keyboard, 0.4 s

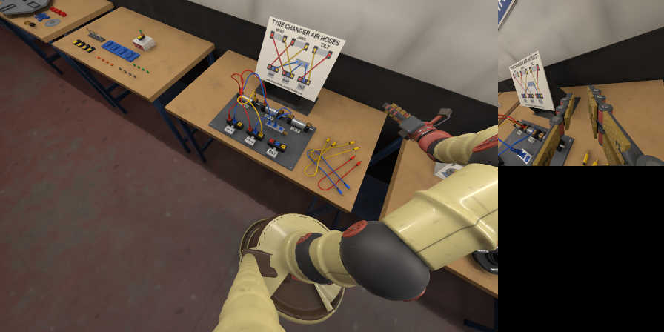R 615 557 532, -8 31 95, 90 44 -7, 25. Base. Camera 862, 0 91 42, 100 0 0

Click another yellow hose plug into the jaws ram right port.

> a15 f24 w35 k4 e23 j26
